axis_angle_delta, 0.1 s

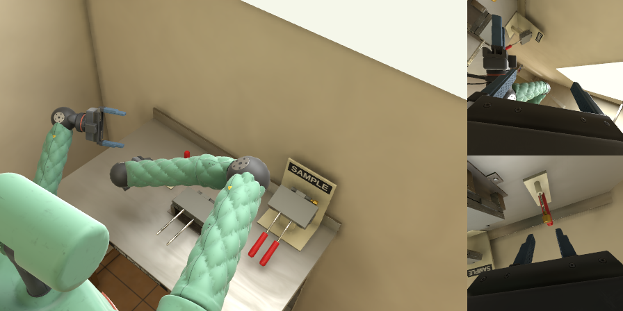R 708 340 156, 85 -1 -52, 5 100 7, 42. L 642 461 320, 45 -89 0, 35 18 92, 110. Camera -50 -414 1348, 60 35 -72, 59 -80 10

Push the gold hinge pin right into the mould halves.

right position: -0.1 1.1 -0.7; rotation: -0.66 -0.56 0.50 6.0
left position: 0.0 0.0 0.0
